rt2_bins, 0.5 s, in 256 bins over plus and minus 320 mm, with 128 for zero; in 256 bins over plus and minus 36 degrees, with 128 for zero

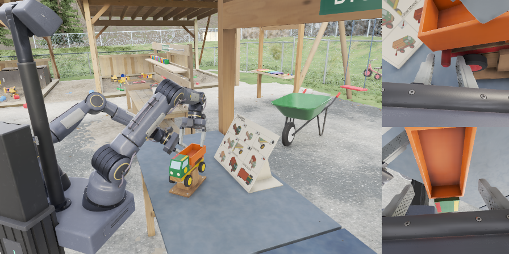R 487 -346 212, -41 2 -91, -9 -100 2, 104. L 554 -297 124, 18 -81 -56, -89 11 -45, 34. Base. Camera -657 -802 715, 88 35 -32, 36 -93 -4

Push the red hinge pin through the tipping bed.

0 128 129 142 124 118 127 14 126 154 136 130 129 128 106 128 128 128
